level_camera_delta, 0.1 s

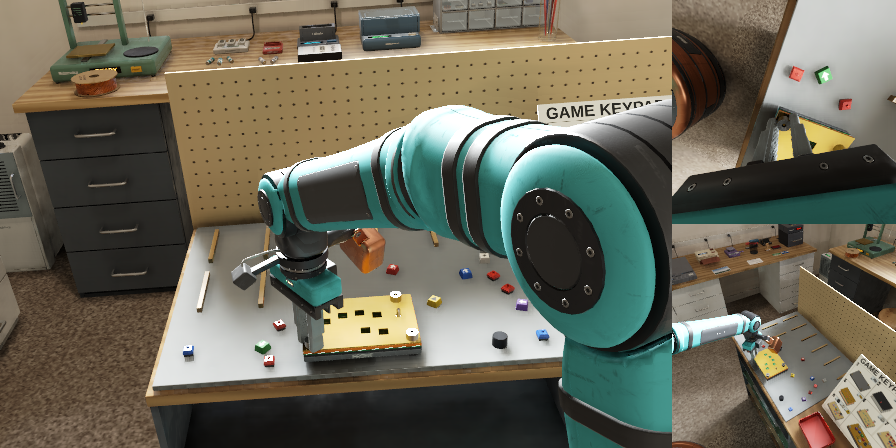R -77 626 794, -1 100 0, -60 -1 80, 17. Base. Camera 1412, -3 49 87, 100 6 0

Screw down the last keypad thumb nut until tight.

R500500500500568500496 B500500500
